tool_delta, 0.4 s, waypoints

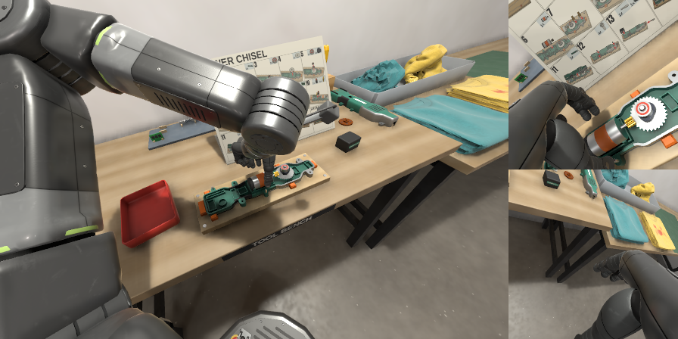R 410 176 -34, 0 100 0, 23 0 97, 96, tips 15 -12 123, 21 106 124, 4 106 125, -13 107 122, -28 104 102. L -13 305 294, -2 100 -1, 38 0 -93, 56, tips 15 -8 124, 23 -79 125, 7 -80 126, -10 -40 66, -21 -39 60. Base. Head 29 35. Camera 379, -7 71 70, 100 10 0

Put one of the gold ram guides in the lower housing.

R501500500500500500500t500500500 L460473447500503521494t500495500i500500500m500500500r500500500l500500500 B500500500
